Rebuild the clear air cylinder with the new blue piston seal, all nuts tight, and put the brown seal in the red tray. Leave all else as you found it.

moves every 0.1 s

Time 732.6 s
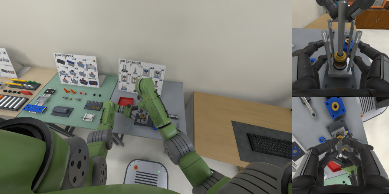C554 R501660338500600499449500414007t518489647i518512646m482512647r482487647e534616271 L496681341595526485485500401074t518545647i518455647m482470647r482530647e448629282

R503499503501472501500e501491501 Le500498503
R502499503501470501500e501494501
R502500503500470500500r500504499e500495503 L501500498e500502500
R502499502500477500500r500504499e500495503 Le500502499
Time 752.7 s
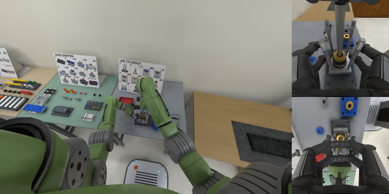C554 R501660341499600501485501401000t518495629i518501627m482503626r482497626e534614272 L498681341588542477475499403075t518545647i518455647m482470647r482530647e450628283

L501498501500512500500
hold
L500500499500501501500
hold
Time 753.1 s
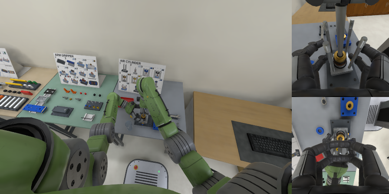C554 R501660340499600501485501401000t518495629i518501627m482503626r482497626e534614272 L497681341585542468465499406075t518545647i518455647m482470647r482530647e450626290

hold
Lm500509500r500492500
Lm500512500r500488500
hold
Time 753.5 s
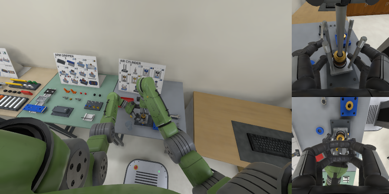C554 R501660340499600501485501401000t518495629i518501627m482503626r482497626e534614273 L497681341585542468465499406075t518545647i518455647m482474647r482526647e451626290

Lm500508499r500489499
Lm500511497r500486497
hold
hold
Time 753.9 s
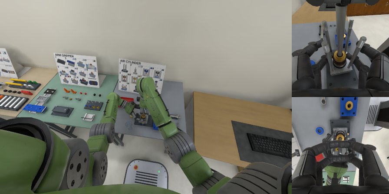C554 R501660341499600501485500401000t518495629i518501627m482503626r482497626e534614273 L497681341585543468465499406075t518545647i518455647m482477648r482522648e451626290

hold
Lm500511497
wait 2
L501500499500493500500
L501500499500486500500
L501500498500489500500
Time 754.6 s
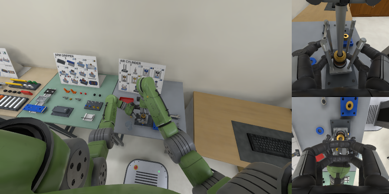C554 R501660340499600501485500401000t518495629i518501627m482503626r482497626e534614273 L497681341588543479477499403075t518545647i518455647m482477648r482521648e450628284

L501499499r500489498
hold
hold
L501500499500492500500
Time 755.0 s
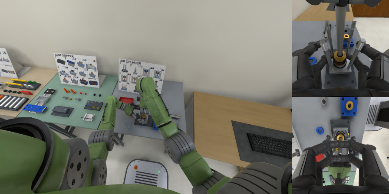C554 R501660341499600501485500401000t518495629i518501627m482503626r482497626e534614272 L497681341588543480479499402075t518545647i518455647m482478648r482521648e451628282

L501500498501484500500
L501500497501480500500
L501500497500482500500
L501500499500488499500
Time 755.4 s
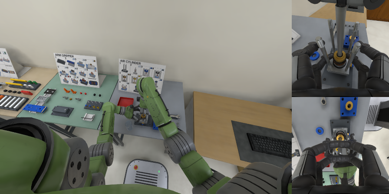C554 R501660341499600501485501401000t518495629i518501627m482503626r482497626e534614273 L497681342590543503504499400075t518545647i518455647m482476648r482520648e452631268

hold
L500500500
hold
Lm500494500r500508500
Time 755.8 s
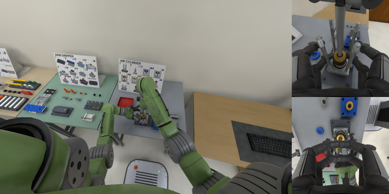C554 R501660341499600501485500401000t518495629i518501627m482503626r482497626e534614273 L497681341590542505505499400075t518545647i518455647m482477648r482521648e452632265

Lm500489500r500514500
Lm500486500
Lm500492500r500508500
Lm500501499r500499499
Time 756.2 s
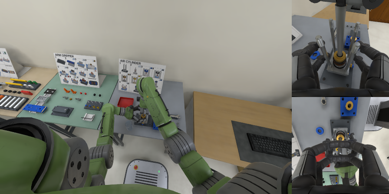C554 R501660341499600501485501401000t518495629i518501627m482503626r482497626e534614273 L497681342591542505506500400075t518545647i518455647m482465648r482533648e452632265

Lm500505499
Lr500496499
Lr500498499
hold
hold
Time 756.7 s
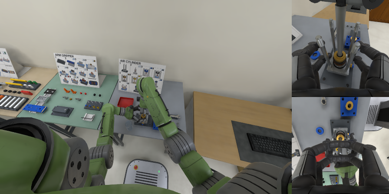C554 R501660341499600501485501401000t518495629i518501627m482503626r482497626e534614273 L497681342591542505506500400075t518545647i518455647m482470647r482529647e452632265

R502504498t500517486i500476480m500474481r500525482 L500500500500503498500
R502501498i500476481m500475482r500524483 L500500500500506496500
R502498499t500516487i500477482m500475483r500524484 L499501501500508493500
R502496499r500523483 L499501501500509492500
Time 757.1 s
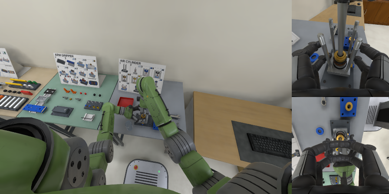C554 R501659340500600500485500401000t518495629i518501627m482503628r482497627e534613272 L497681341593537499499499400075t518545647i518455647m482470647r482529647e451631270

R502494499t500515488i500478483m500475481r500523483 L499500500500509493500
R501492498 L499499499500508494500
R500492498 L500499499499507495500
R500494498m500476480 L500500499499505496500
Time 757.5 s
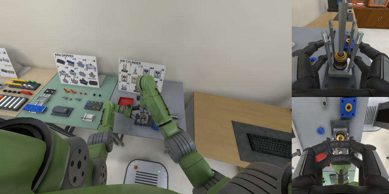C554 R501656340500600500485500401000t518495629i518501627m482503629r482497628e534612272 L497681341595527487486499401075t518545647i518455647m482470647r482529647e449630280

R501496499 L501500499500503498500
hold
hold
hold
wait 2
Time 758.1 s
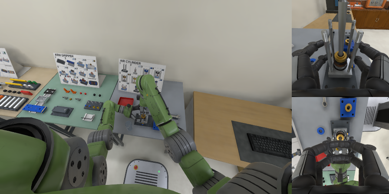C554 R501656340500600500485500401000t518495629i518501627m482503629r482497628e534611272 L497681341595526485485500401075t518545647i518455647m482470647r482529647e449630282

L500499498
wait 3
Rt500510494i500485491m500483488r500516490
Rt500498507i500496507m500494504r500505506
Rt500469520i500532523m500530521r500470522
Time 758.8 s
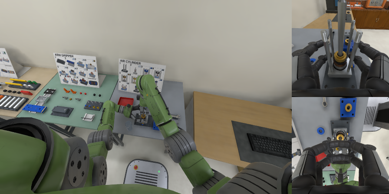C554 R501656340500600500485500401000t518493632i518501630m482504632r482497631e534611272 L497681341595526485485500401075t518545647i518455647m482470647r482529647e449630282

Rt500440517i500557522m500556519r500443520
Rt500444509i500562511m500563509r500435509
Rt500462498i500546498m500545498r500455498
Rt500484496i500525494m500524495r500477495
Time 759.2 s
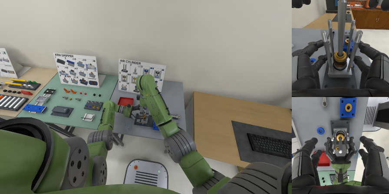C554 R501656340500600500485500401103t518437650i518556652m482558651r482441651e534611272 L497681341595526485485500401075t518545647i518455647m482470647r482529647e449630282

Rm500510497
hold
hold
hold
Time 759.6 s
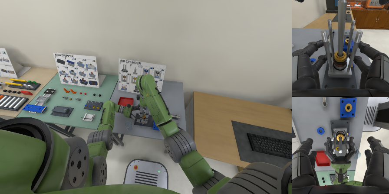C554 R501656340500600500485500401126t518426647i518573647m482574647r482426647e534611272 L497681341595526485485500401075t518545647i518455647m482470647r482529647e449630282

Rt500510500i500495500m500495500r500505500
Rt500512500i500489500m500489500r500511500
Rt500511500i500489500m500489500r500511500
Rt500507499i500489499m500490499r500510499
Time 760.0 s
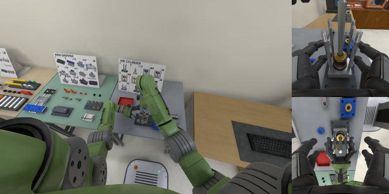C554 R501656340500600500485500401110t518438647i518563647m482564647r482436647e534611272 L497681341595526485485500401075t518545647i518455647m482470647r482529647e449630282

Rt500506499i500489499m500490499r500510499
Rt500505500i500489500m500489500r500510500
Rt500505500i500488500m500488500r500511500
Rt500506500i500487500m500488500r500512500
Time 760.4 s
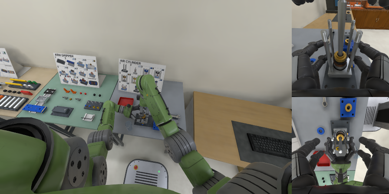C554 R501656340500600500485500401090t518445647i518550647m482551647r482448647e534611272 L497681341595526485485500401075t518545647i518455647m482470647r482529647e449630282

Rt500507500i500488500m500488500r500511500
Rt500508500i500488500m500488500r500512500
Rt500509500i500488500m500488500r500512500
Rt500509500i500488500m500488500r500512500
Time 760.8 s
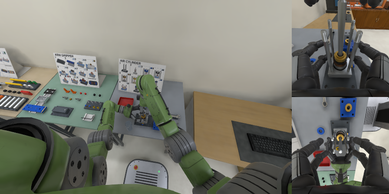C554 R501656340500600500485500401066t518454647i518536647m482537647r482462647e534611272 L497681341595526485485500401075t518545647i518455647m482470647r482529647e449630282

Rt500509500i500488500m500488500r500512500
Rt500510500i500488500m500488500r500512500
Rt500512500i500495500m500489500r500511500
Rt500512500i500495500m500495500r500506500
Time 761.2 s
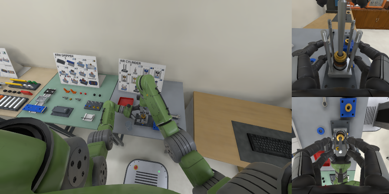C554 R501656340500600500485500401040t518467647i518523647m482523647r482476647e534611272 L497681341595526485485500401075t518545647i518455647m482470647r482529647e449630282

Rt500512500i500497500m500496500r500504500
Rt500503500i500494499m500494499r500506499
Rt500511496i500480493m500480493r500520493
Rt500504500i500499500m500501500r500501500
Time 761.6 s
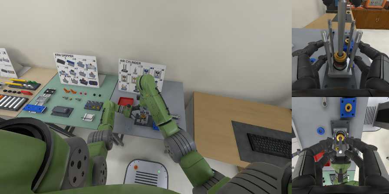C554 R501656340500600500485500401022t518477646i518515645m482514645r482485645e534611272 L497681341595526485485500401075t518545647i518455647m482470647r482529647e449630282

Rt500509498i500491497m500492497r500509497
Rt500499502i500510503m500510503r500490503
Ri500507502
R500501499
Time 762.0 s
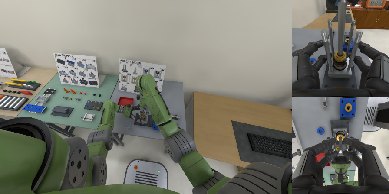C554 R501656340500600500485500401018t518482646i518516645m482516646r482484646e534611272 L497681341595526485485500401075t518545647i518455647m482470647r482529647e449630282

R500503498
R501504498
R501505499500499500500
R501505499500497500500
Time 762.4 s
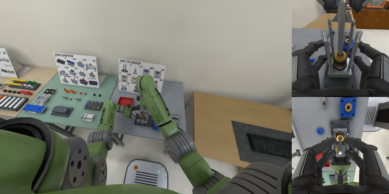C554 R501658340500600500485500401022t518481647i518519646m482519646r482481646e534612272 L497681341595526485485500401075t518545647i518455647m482470647r482529647e449630282

R501505500500494500500
R501504500500489501500
R501502502500482501500
R501500503501474500500
